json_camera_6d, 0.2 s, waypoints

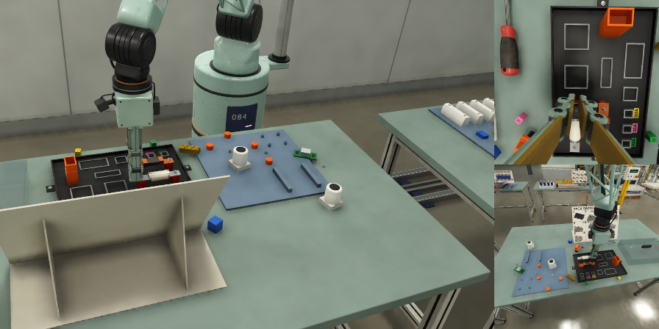R -287 17 1289, -9 83 56, -27 -56 78, 9. Base. Camera 1617, 10 -82 -56
{"arm": {"position": [-0.287, 0.017, 1.289], "rotation": [-0.958, 0.075, -0.275, -0.269, -0.559, 0.784], "gripper": 0.009}, "base": [0.000, 0.000, 0.000]}

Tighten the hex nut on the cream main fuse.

{"arm": {"position": [-0.287, 0.014, 1.293], "rotation": [-0.990, -0.136, 0.031, 0.102, -0.551, 0.828], "gripper": 0.000}, "base": [0.000, 0.000, 0.000]}
